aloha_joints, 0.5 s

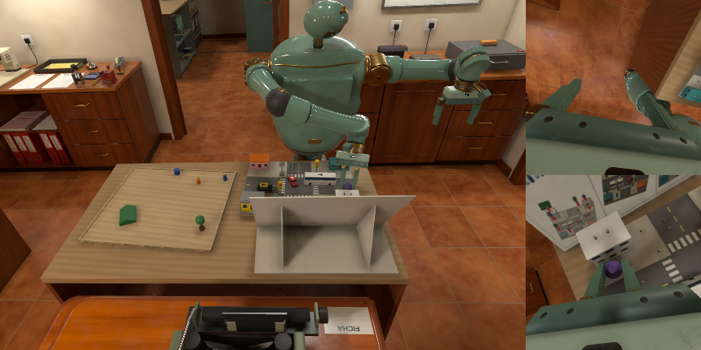R joints 102 -11 -111 86 -149 102 -91, 492 79 76, 55 -17 -82, -31 -95 -1, 28. L joints -9 87 42 117 160 -149 88, 340 458 243, 0 0 -100, 0 -100 0, 110. Torso joints 310. Base. Camera 1379 -170 812, -79 -4 -61, -2 100 -4
[-0.156, 1.515, 0.726, 2.050, 2.787, -2.596, 1.543, 1.00, 1.778, -0.190, -1.935, 1.498, -2.594, 1.787, -1.583, 0.25, 0.310, 0.000, 0.000, 0.000]

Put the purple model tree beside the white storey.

[-0.156, 1.515, 0.725, 2.049, 2.786, -2.595, 1.541, 1.00, 1.756, -0.195, -1.950, 1.487, -2.606, 1.773, -1.569, 0.17, 0.310, 0.000, 0.000, 0.000]
